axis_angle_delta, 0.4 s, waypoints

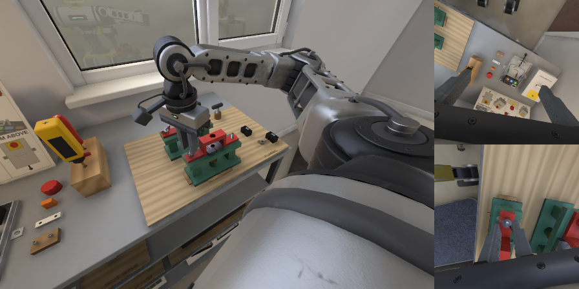R 348 -229 145, 0 0 -100, 99 15 0, 20. L 405 161 505, 0 0 -100, 0 100 0, 110. Base. Head -48 44. Camera 95 -61 433, 49 -53 -69, -74 -67 0

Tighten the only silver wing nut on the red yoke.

right position: 0.0 0.0 -1.2; rotation: 0.00 0.01 -1.00 7.5
left position: 0.0 0.0 0.0
base: 0.0 0.0 0.0
